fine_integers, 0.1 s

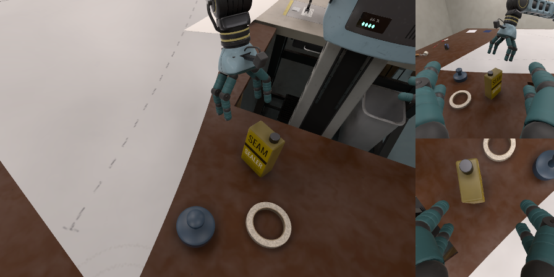R 451 -263 957, 23 35 -91, 81 -59 -2, 94, tips 19 -55 131, 19 55 132, -19 54 132, -19 -55 131. L 436 51 1061, 27 -95 -13, -96 -26 -5, 112, tips 19 66 131, 19 -66 131, -19 -66 131, -19 66 131. Camera 862 -184 1363, -56 -22 -80, -41 91 4
45122,-26271,95668,-25632,-12998,-5483,9378,1858,-5495,13130,1857,5502,13162,-1857,5443,13155,-1857,-5489,13136,43582,5081,106097,14981,-11938,13628,11170,1857,6612,13103,1857,-6616,13100,-1857,-6616,13100,-1857,6616,13100

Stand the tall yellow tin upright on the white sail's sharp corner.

44873,-22535,95587,-24850,-14777,-4975,9447,1858,-5526,13167,1857,5582,13145,-1857,5519,13144,-1857,-5593,13126,43574,5119,106097,14961,-11941,13640,11170,1857,6612,13103,1857,-6616,13100,-1857,-6616,13100,-1857,6616,13100
